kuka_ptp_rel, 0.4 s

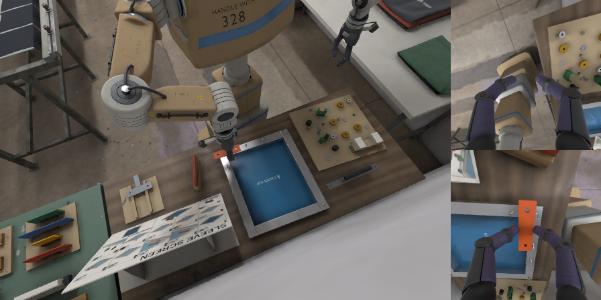R joints 89 37 -108 113 -73 -9 -2, 329 -253 100, 0 -1 -100, -98 21 0, 21, tips 0 -19 145, 0 19 146. L joints 102 54 -110 139 -77 -4 -32, 257 310 161, 0 0 -100, 90 -43 0, 34, tips 0 26 146, 0 -25 147. Torso joints 631. Base. Camera 631 -388 836, -38 16 -91, 53 85 -7

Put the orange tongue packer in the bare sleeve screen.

R: PTP_REL {A1 -2.57, A2 -17.21, A3 2.72, A4 -7.28, A5 -1.90, A6 -0.19, A7 10.43}
R: GRIP(7.0)
L: PTP_REL {A1 0.01, A2 0.00, A3 0.00, A4 0.08, A5 -0.01, A6 -0.02, A7 0.08}
